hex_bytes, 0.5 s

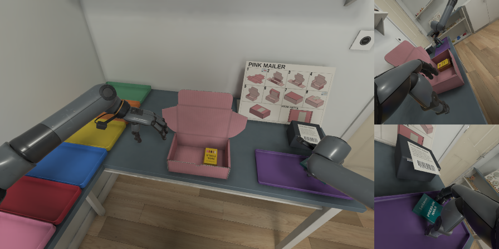R 521 602 417, 1 100 0, 88 -1 48, 73, tips 17 2 123, 28 92 125, 6 92 125, -13 40 66. L -135 480 473, 17 99 2, -98 17 -10, 80, tips 17 2 124, 28 -95 125, 6 -95 125, -17 -95 121. Base. Head 9 41. Camera 1403, 0 66 75, 100 0 0

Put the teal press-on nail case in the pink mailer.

7FF80180D8008008005CA7FE86A7FF8007C380080079F8008008008008008008008008008002AB800800800800800800800800800800800800800800800800800
